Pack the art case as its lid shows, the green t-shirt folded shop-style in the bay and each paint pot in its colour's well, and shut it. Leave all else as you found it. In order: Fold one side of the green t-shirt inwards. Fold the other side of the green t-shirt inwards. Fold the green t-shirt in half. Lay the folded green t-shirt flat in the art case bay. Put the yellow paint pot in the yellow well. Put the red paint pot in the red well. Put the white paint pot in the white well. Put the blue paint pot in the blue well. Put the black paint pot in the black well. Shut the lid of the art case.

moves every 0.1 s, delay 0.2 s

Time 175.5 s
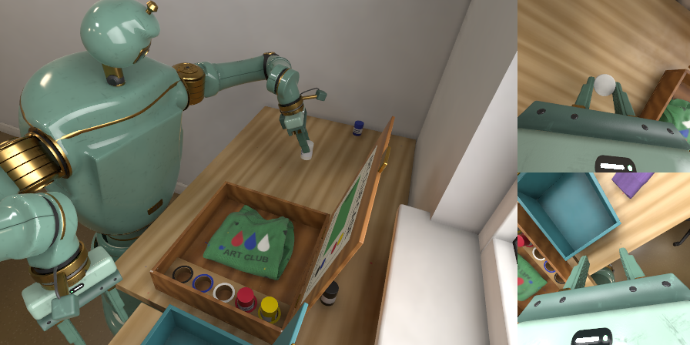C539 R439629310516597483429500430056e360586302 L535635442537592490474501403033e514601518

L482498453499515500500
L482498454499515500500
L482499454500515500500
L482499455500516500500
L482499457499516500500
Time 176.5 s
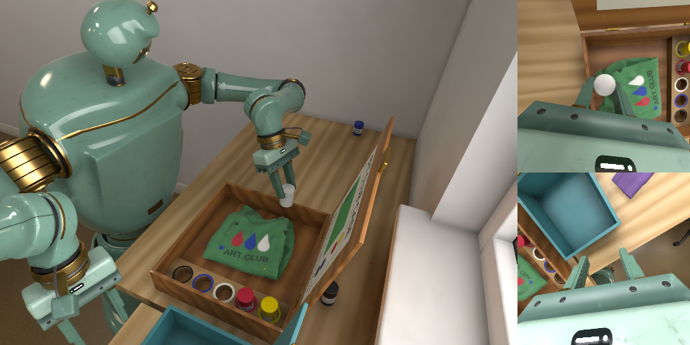C539 R439629310516597483429500430056e360586302 L516635395527592473428500430033e524606473

L472502459499511500500
L470503459499511500500
L470502461499512500500
L471502463499512500500e484509464
L473503465499512500500
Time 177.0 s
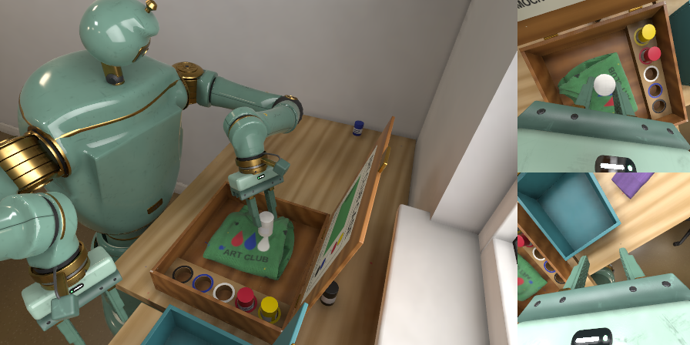C539 R439629310516597484429500430056e360585302 L500636370519592467414500450033e518609450

L475504467499512500500
L478504471499511500500
L481504476499511500500
L485504482499512500500
L490505487499511500500
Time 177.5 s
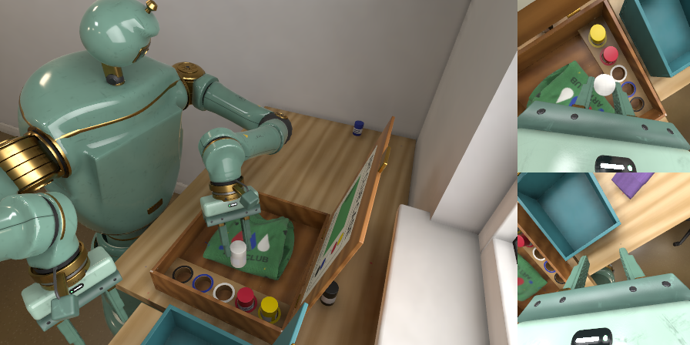C539 R439629310516597483429500430056e360586302 L487638354513592464405500468033e509613434

L494507491499507500500
L496509494e493511496
L497512495500501500500
L497514496
L497515497
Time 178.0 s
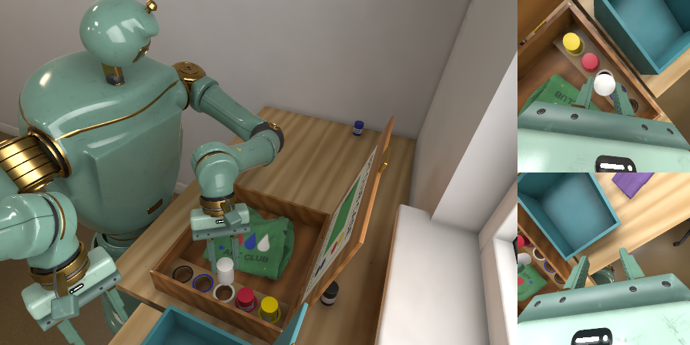C539 R439629310516597484429500430056e360585302 L483643348507592462402500481033e505618431

L498513498
L499508500500501500500
hold
L500500500
hold
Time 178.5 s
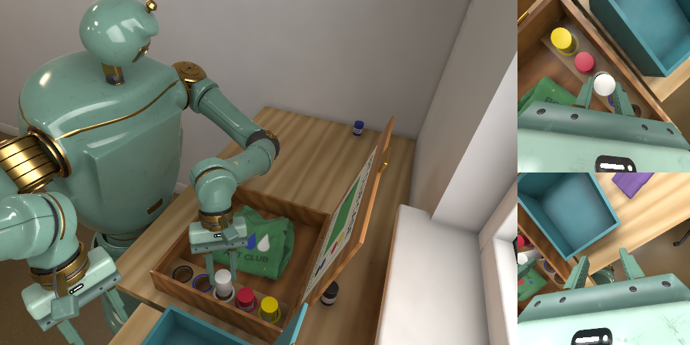C539 R439629310516597484429500430056e360586302 L482649346507592462402500483033e503622431

hold
L499501501
L499504501
L499505501
L500505500
L500505500
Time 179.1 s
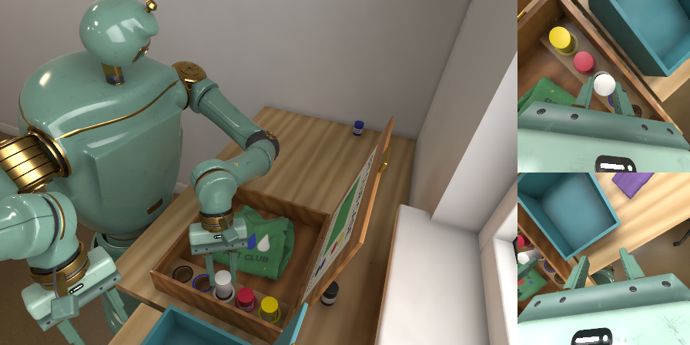C539 R439629310516597484429500430056e360586302 L482651347507592462402500482033e503623431

L499505501
L499504501
L500504500
L500505500
L500505500
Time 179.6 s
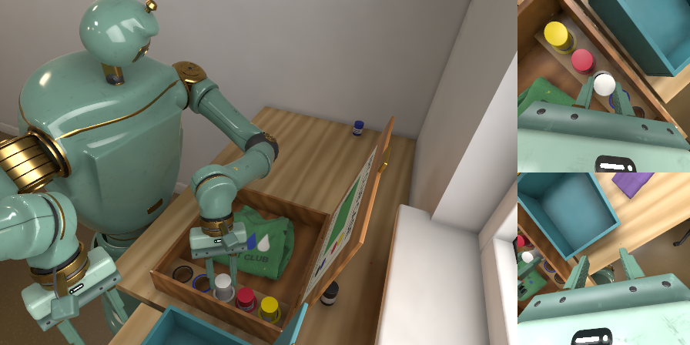C539 R439629310516597484429500430056e360586302 L482654346507592462402500483033e502625432

L500505501
L500504501
L500503500
L499502500
L499503500
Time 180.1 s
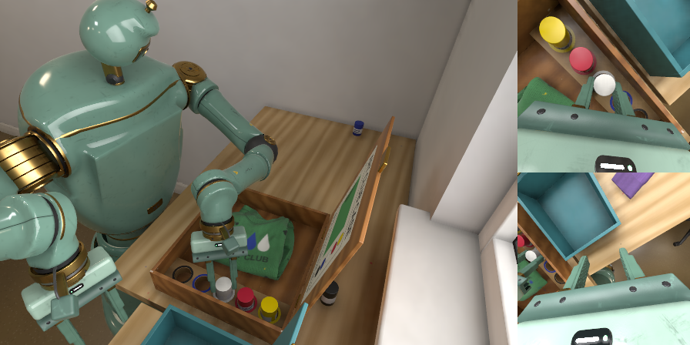C539 R439629310516597484429500430056e360586302 L482656346507592462402500482033e502626432

hold
L500499501
hold
hold
L499499500
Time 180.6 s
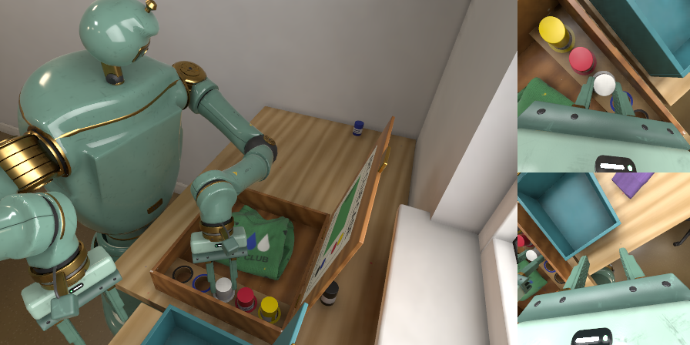C539 R439629310516597484429500430056e360586302 L482656346507592462402500482033e502626432

hold
hold
L500500501500500500515
L500500501500500500509
hold
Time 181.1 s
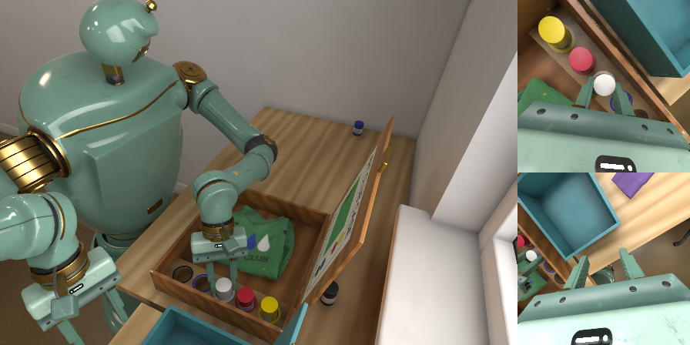C539 R439629310516597484429500430056e360586302 L482656346507592462402500482033e502626432

L499499500
hold
hold
hold
L499491502
L498482504
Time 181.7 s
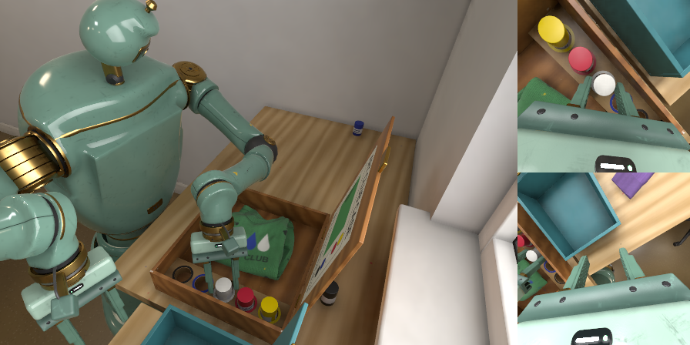C539 R439629310516597484429500430056e360586302 L482656346507592462402500482042e502626432

L498479504
L499482503
L501484503
L502485505500499500500
L504488508500494500500
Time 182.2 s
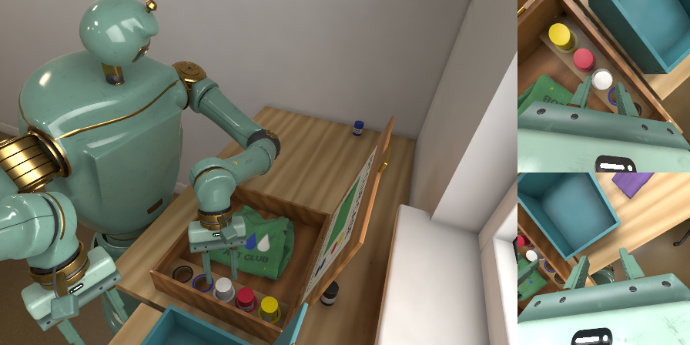C539 R439629310516597484429500430056e360586302 L481648348507592462402500482042e504620432

L507491511500489500505
L511492517500487500500
L516492524500487500500
L519492530501487501500
L523492534501487500500
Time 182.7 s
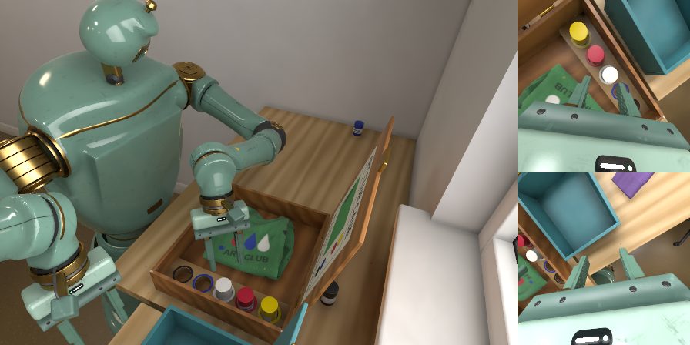C539 R438629310516597484429500430056e360586302 L486642356514592463406500465047e510615437

L526492537501487500500e518491531
L529492539501487500500
L531494541501487500500
L531495542501487500504
L531496543501487501500
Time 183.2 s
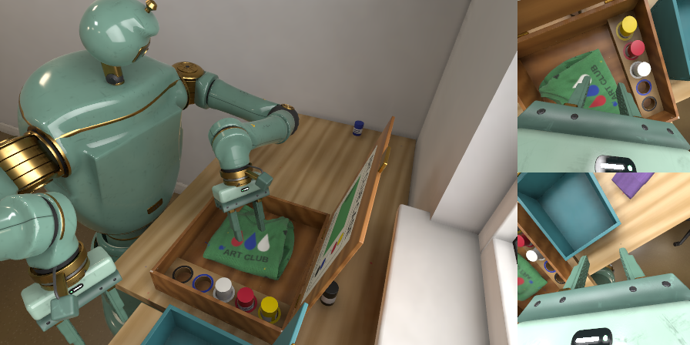C539 R439629310517597484429500430056e359586302 L501638376522592468418500443047e520609455

L531497544501487501500
L530499543501487500500e506496542
L528499542501487500500
L526500541501486500500
L526499540501485500504
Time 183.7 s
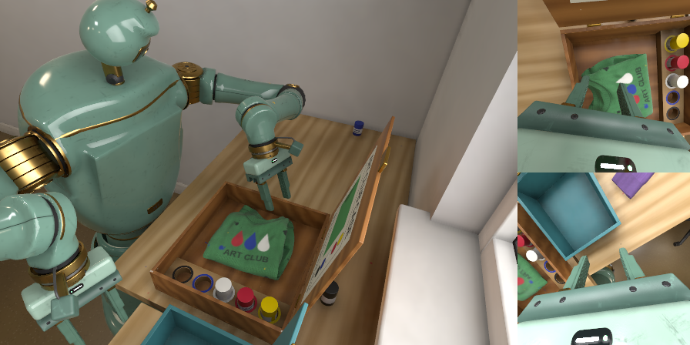C539 R438629310516597484429500430056e360586302 L516637397528593474432500426051e524606478

L527499540501486500500
L528499542500486500500
L528500543500485499500
L528500544501485499500
L528500545501486500500
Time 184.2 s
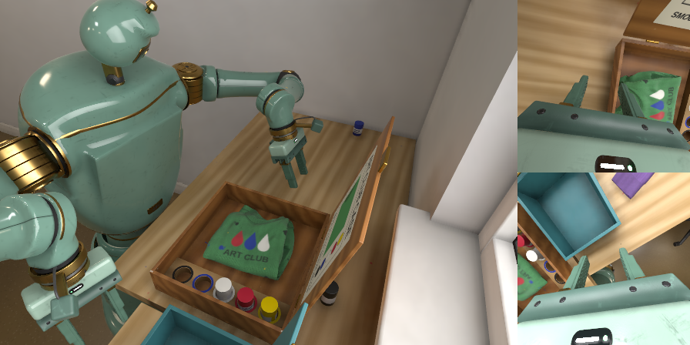C539 R439629310516597484429500430056e360586302 L532636422534592483458499409055e521604500

L528501545500486500500
L528501545500486499500
L528500544501486499505
L526501543501486500500
L526501542500486500500
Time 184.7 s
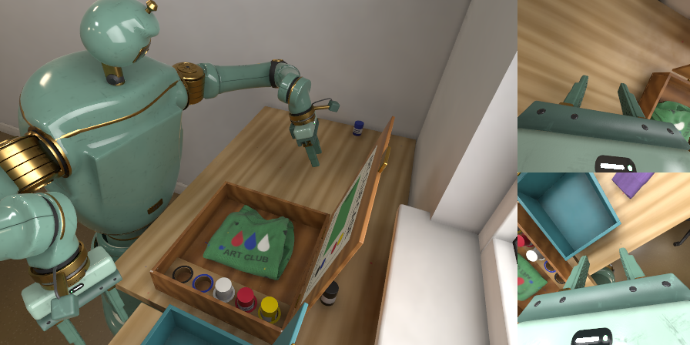C539 R439629310516597484429500430056e360586302 L546637444538592492481500402055e513602519

L526500541500485499500
L525500539500485499500
L524501537500486499500
L522502535501486499500
L520502533501487500500
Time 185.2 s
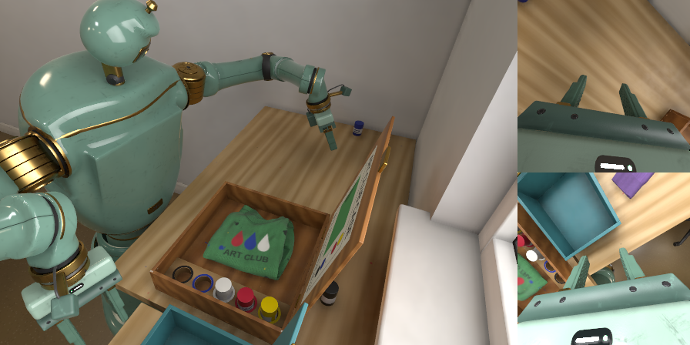C539 R439629310516597484429500430056e360586302 L562638468539592504510500401060e507601528

L520501532500489500500
L519500532500490499500
L519501532501490499500
L519502531501490499500
L519503530500490499500
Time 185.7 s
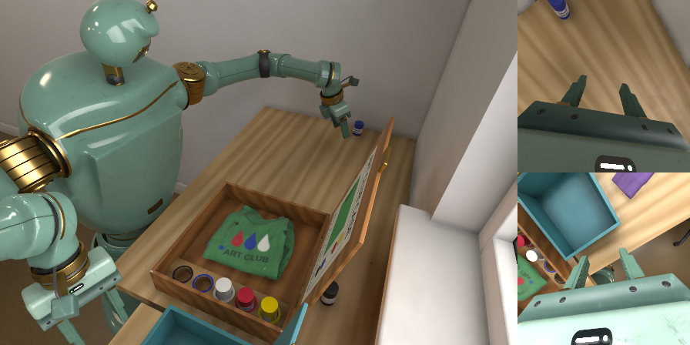C539 R438629310516597484429500430056e360586302 L573639485537592513532500405060e504601531

L519503529500490499500
L519503527500490499500
L517504525500490499500
L516504525501490499500
L516504525501490500500
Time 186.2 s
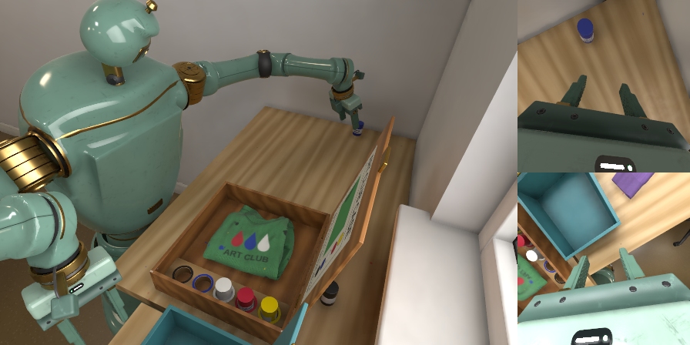C539 R439629310516597484429500430056e360586302 L582641499535592519547500412060e505601531

L516505523500491500500
L516505522500491499500
L515505522501490499500
L514505521501490499500
L513505518500491499500
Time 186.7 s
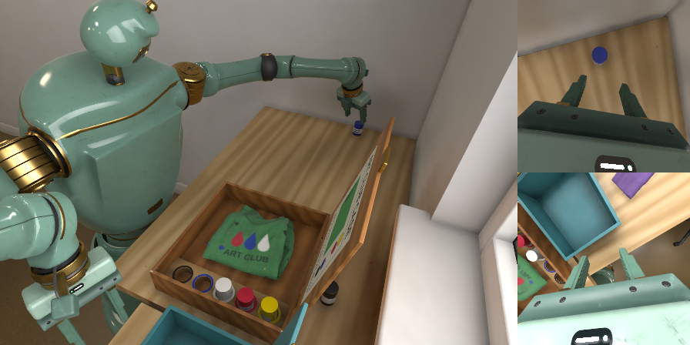C539 R439629310516597484429500430056e360586302 L591644513531592525563500422060e509603526

L508503511500494499500
L503500503
hold
hold
hold
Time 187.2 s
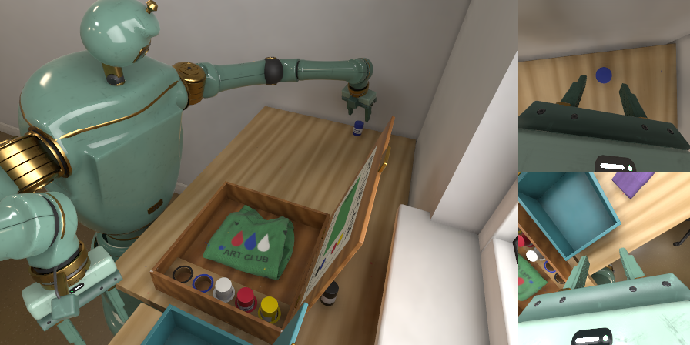C539 R439629310516597484429500430056e360586302 L596646519528592529571500430060e511604523

hold
L501504502500500500503
L502509503501499499496
L502511503
L502511503
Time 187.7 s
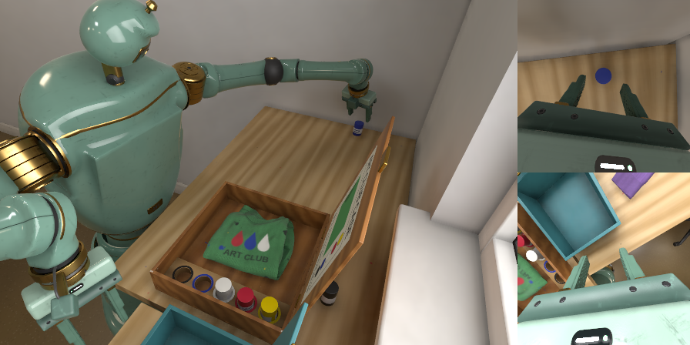C539 R439629310516597484429500430056e360586302 L596648520529591530572500430056e511604522

L502511503500499500500
L502510503500499500497
L502510504501499499507
L501511504
L501512503
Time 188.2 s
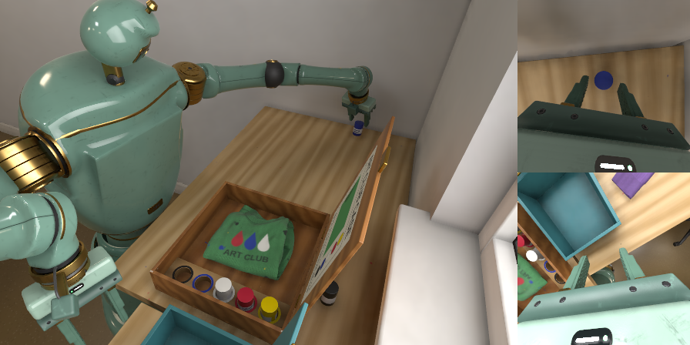C539 R439629310516597484429500430056e360586302 L598654521529591531573500431053e511606521

L502510502500499500500
L501506501
L500502500501500500503
hold
L500499500500500500460
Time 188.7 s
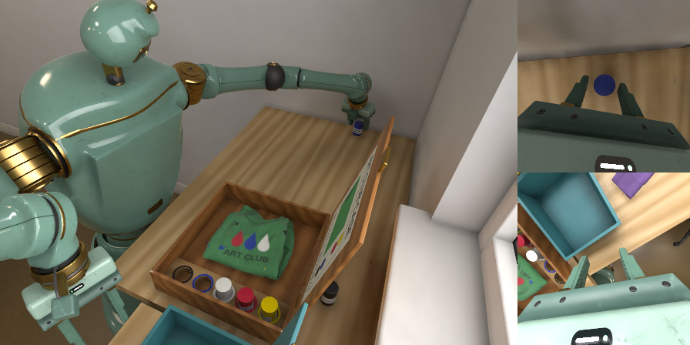C539 R439629310516597484429500430056e360586302 L598658522528590532573501432056e512608520

L500499500500500500460
L499499500500500499460
L499499501500500499490
L499499501500500500490
L500499500500500500490
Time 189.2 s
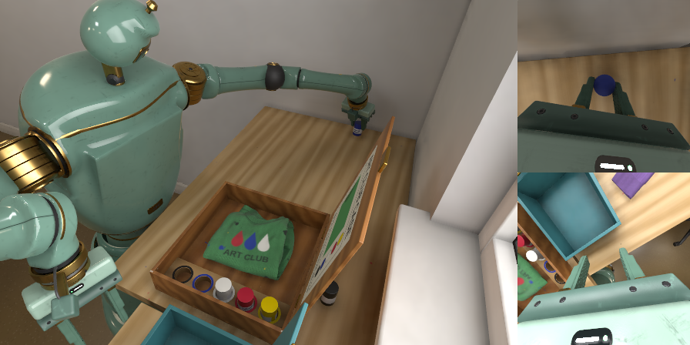C539 R439629310516597484429500430056e360586302 L598658522529590532573500432033e512608521

hold
hold
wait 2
L498490499499501500500
L497480498499502500500
L495477497500502500500
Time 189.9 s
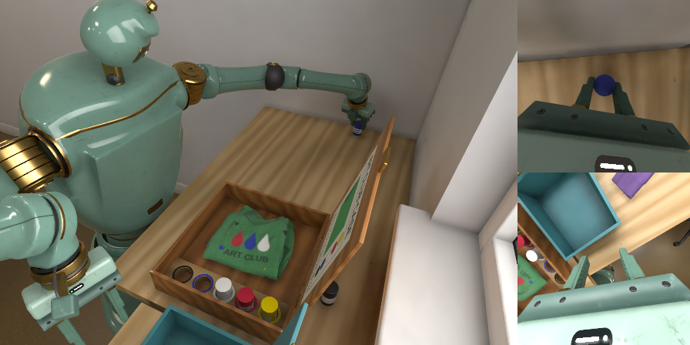C539 R439629310516597484429500430056e360586302 L598655522530590531573500431033e511607521

L494479496500502500500
L494482495500502500500
L494485494500503500500
L492489491500507500500
L490490488500511501500
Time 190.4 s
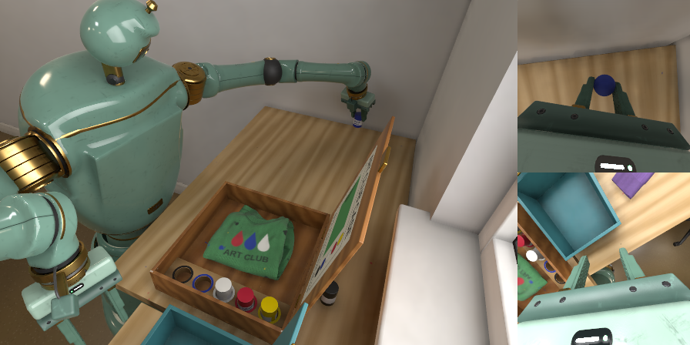C539 R439629310516597484429500430056e360586302 L595646519531590530570500428033e510604524

L487491484500512501500
L484492480500512500500
L481493476499512500500
L479493473499513501500
L477493469500513501500
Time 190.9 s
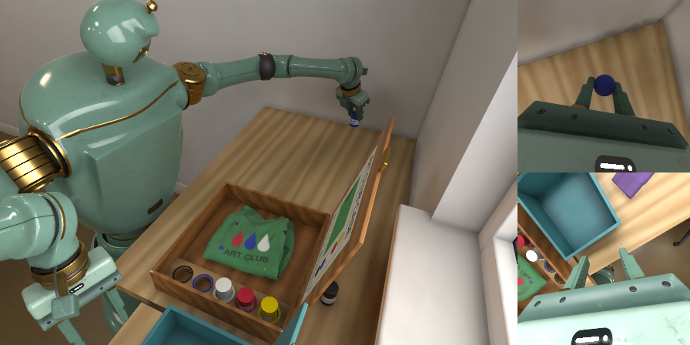C539 R439629310516597484429500430056e360586302 L588642510537590523552500415033e504602531

L475494467500513500500
L475495464499512500500
L474496462499512501500e499495501
L474496461500513501500
L474497461500513501500
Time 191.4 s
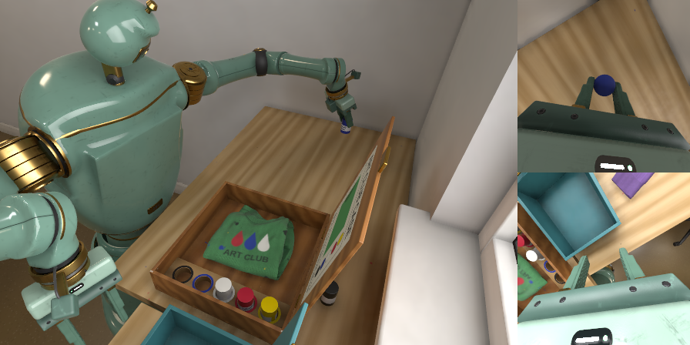C539 R439629310516597484429500430056e360585302 L573639489542590512528500404033e501600534

L474498461500512501500
L475497461499513500500
L475497462499513500500
L476497463500513500500
L477497463500513501500
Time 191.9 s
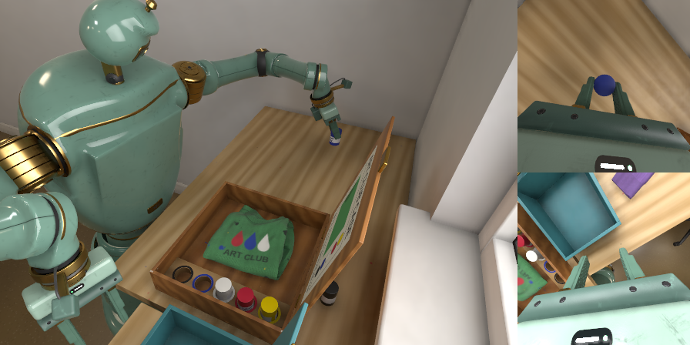C539 R438629310516597484429500430056e360585302 L559637468543590502504500400033e504601532

L477497463500513501500
L476497462499512500500
L475497462499512500500
L474497461500513500500e515501478
L474496461500513500500
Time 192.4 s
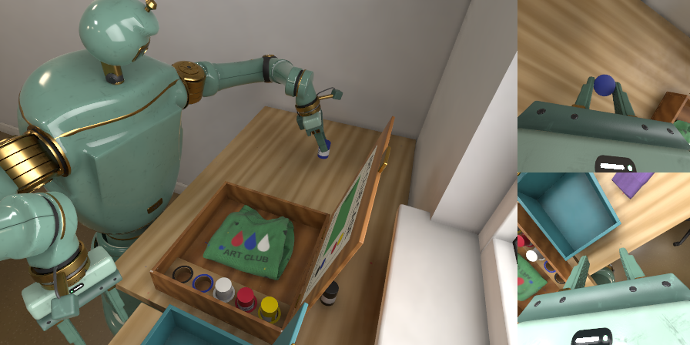C539 R439629310516597483429500430056e360585302 L548636450542590493483500402033e511603523

L474497461500513500500
L473498461500513501500
L473499461500513501500
L472499460499513500500
L473499460499513500500
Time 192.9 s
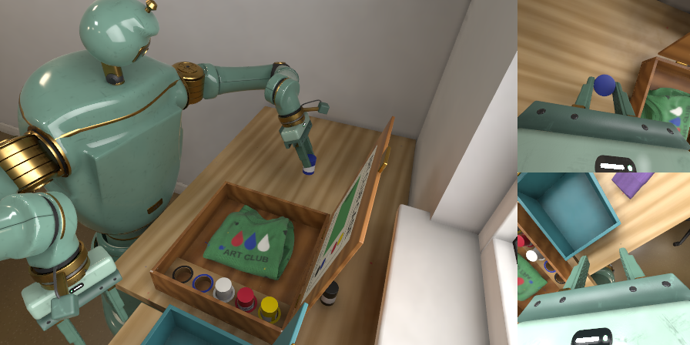C539 R439629310516597483429500430056e360585302 L532635426539591482457501410033e519604507

L473498460500513500500
L473498461500513500500
L473498462499513500500
L474498464499513500500
L474499466499513500500
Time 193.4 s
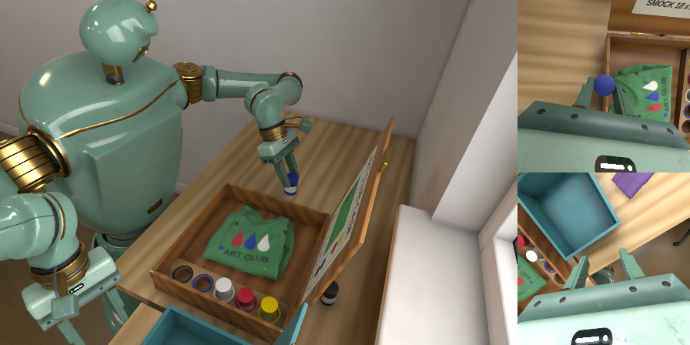C539 R439629310516597483429500430056e360585302 L518635404533590473436501423033e524605486

L473499466499511500500
L472499465500509500500
L469499464500509500500e495503459
L468500465499509500500
L467502465499509500500
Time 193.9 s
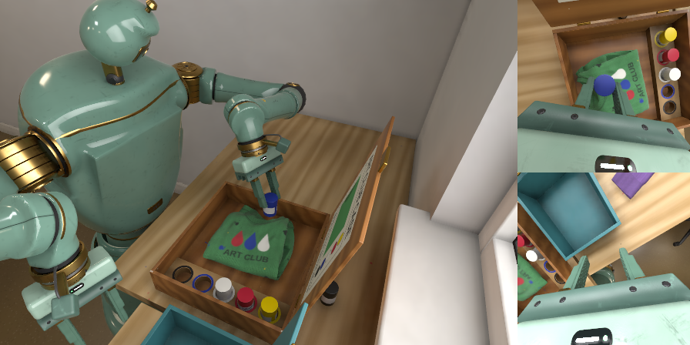C539 R439629310516597483429500430056e360585302 L504634387528591468424501436033e523605465

L466503465499509500500
L466504466499509500500
L468505469500509501500
L469504471500509500500e482511469
L471504473499509500500
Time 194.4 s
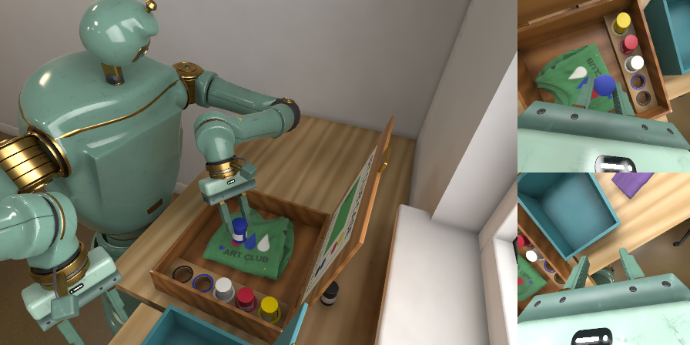C539 R439629310516597483429500430056e360585302 L485637366521591464413501451033e516607444

L474504476499509500500
L478505479499509500500
L483505484499509500500
L488506488499508500500
L492507492500505500500
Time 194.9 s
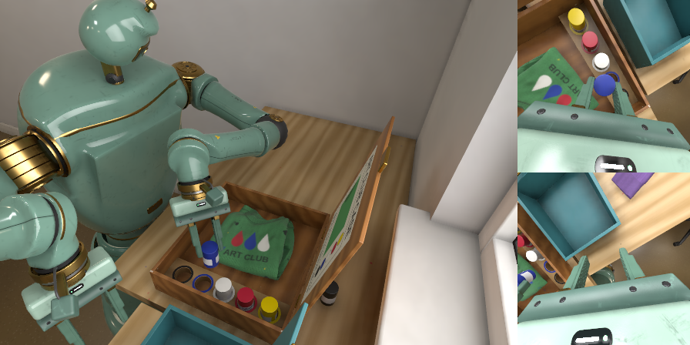C539 R439629310516597484429500430056e360585302 L473639355515590460406500465033e507612432

L494508494
L495511496499501500500
L496513497499501500500
L497514498
L499513499
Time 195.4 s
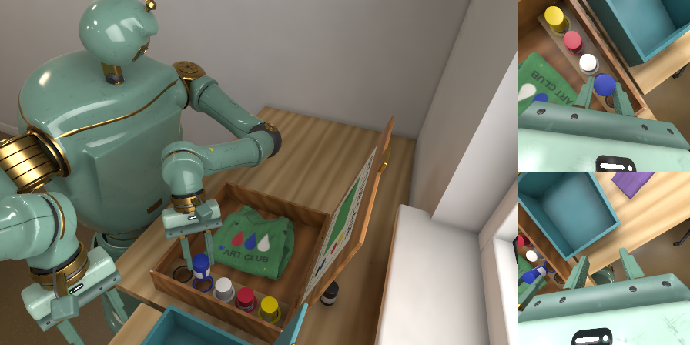C539 R439629310516597484429500430056e360585302 L470645352513590459405500470033e504617430

L500508500
hold
hold
L499500501
L499502501
L499504502
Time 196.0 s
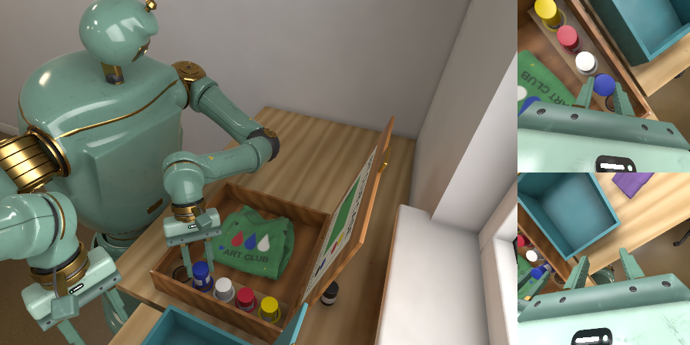C539 R438629310516597484429500430056e359585302 L469649351513590459405500470033e503620430

L499505502
L500505501
L500505500
L500504500
L500504501
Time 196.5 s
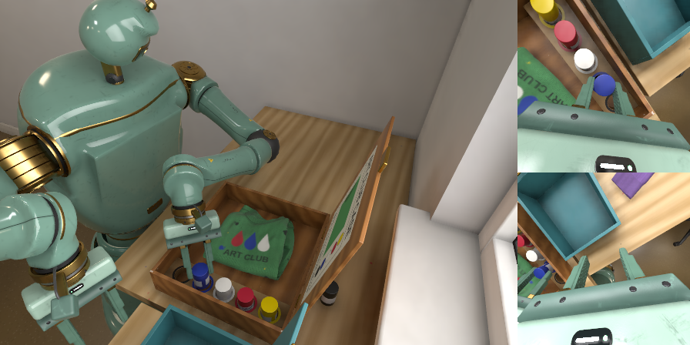C539 R439629310516597484429500430056e359585302 L469652352513590459405500470033e503622431

L500505501e499508501
L500505501
L500505500
L500504500
L499504500
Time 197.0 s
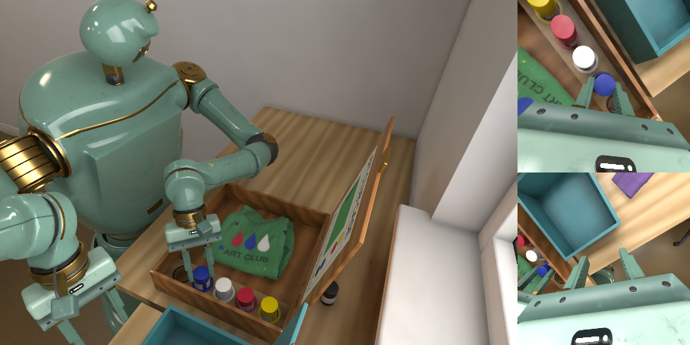C539 R439629310516597484429500430056e360586302 L469655352513590459405500470033e502625431

L499503500
L500503500
L500502501
L500499500
hold
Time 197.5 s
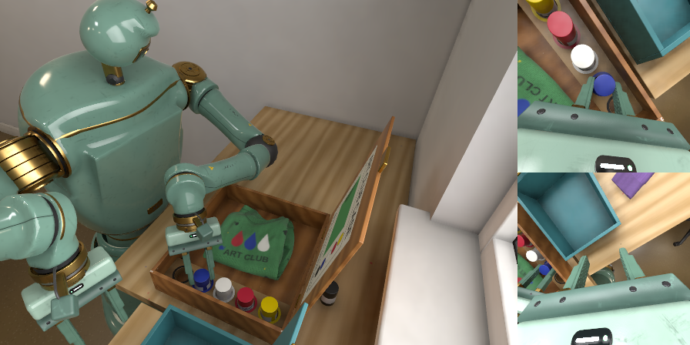C539 R438629310516597484429500430056e360586302 L469656352513590459405500470033e502626432

hold
L499499501
hold
hold
L500500501500500500515
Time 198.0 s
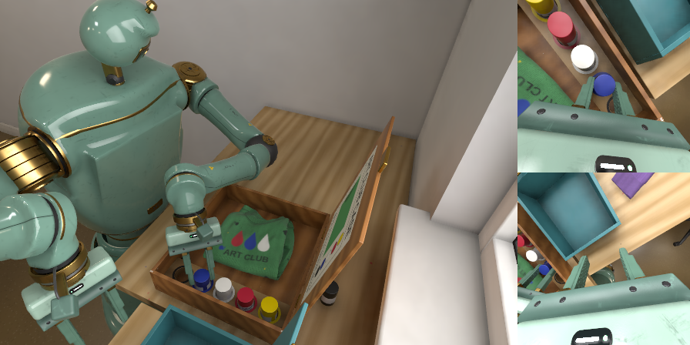C539 R438629310516597484429500430056e360586302 L469656352513590459405500470033e502625432

L500500501500501500509
hold
L500499500500500500500
hold
hold
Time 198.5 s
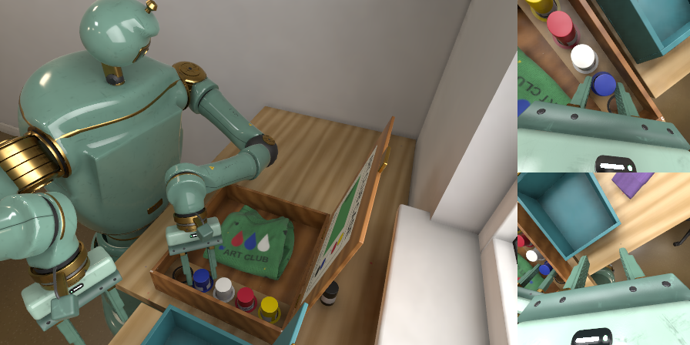C539 R439629310516597484429500430056e360586302 L469656352513590459404500471042e502626432

L498491501
L498482501
L498480501500499500500
L499482501
L499483502
L500485503
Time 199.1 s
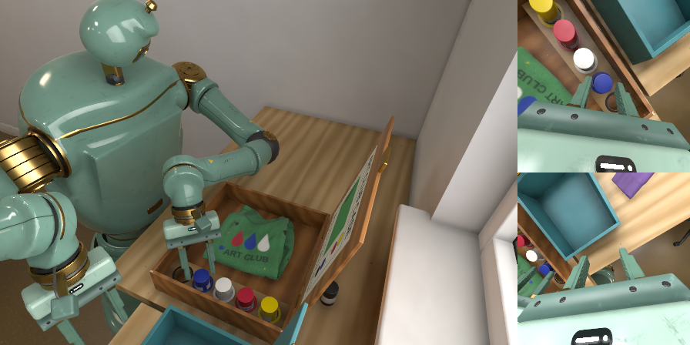C539 R438629310516597484429500430056e360586302 L469650352513590459405500470042e503620430

L503487506501498500500
L507488510502495501500
L512489517502494501500
L517489523502494501500
L521490529503494501500e518489522
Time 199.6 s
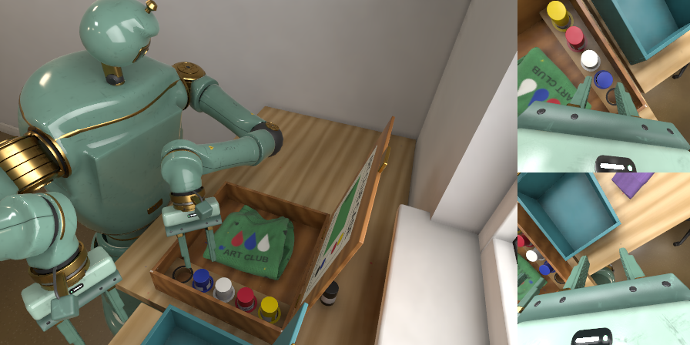C539 R438629310516597484429500430056e360586302 L472642357515591462407500464042e507613432

L524491534503494501505
L527491537503494501500
L530491539503494501500
L530492541503494501497
L528493541503494502500e515493541
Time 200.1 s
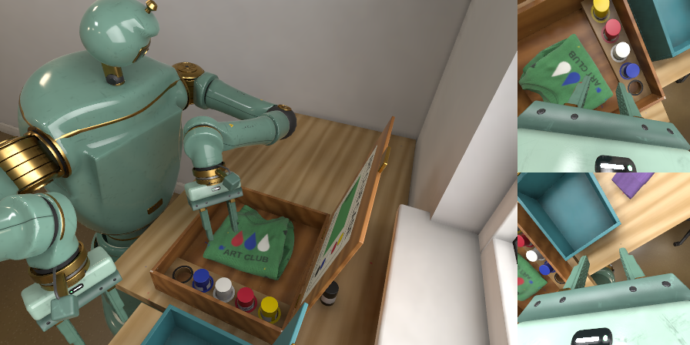C539 R439629310517597484429500430056e360586302 L484637373517593467411500455047e518606448

L525493539503494502500
L522494538503494501500
L520495537503493501500
L518497536503493501500
L517498534502493501505
